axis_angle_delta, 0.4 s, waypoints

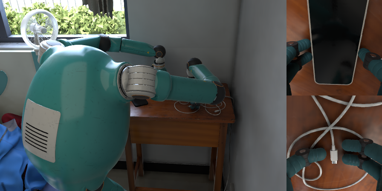R 550 -195 747, 0 0 -100, -75 -66 0, 21, tips 0 -20 129, 12 18 130, -12 18 131. L 581 29 762, 0 0 -100, 89 -45 0, 72, tips 0 46 146, 12 -43 147, -12 -43 147. Base. Camera -654 -791 1585, 69 53 -50, 58 -81 -5

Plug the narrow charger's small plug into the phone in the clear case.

right position: 0.0 0.0 0.0; rotation: 0.11 -0.24 0.96 0.1; gripper: 1.2; thumb: 0.0 0.5 0.0; index: 0.0 -0.5 0.0; middle: 0.0 -0.5 0.0
left position: 0.0 0.0 0.0; rotation: -0.86 0.25 -0.44 0.1; gripper: 5.4; thumb: 0.0 -3.4 -0.7; index: 0.0 2.6 -0.4; middle: 0.0 2.8 -0.5
base: 0.0 0.0 0.0
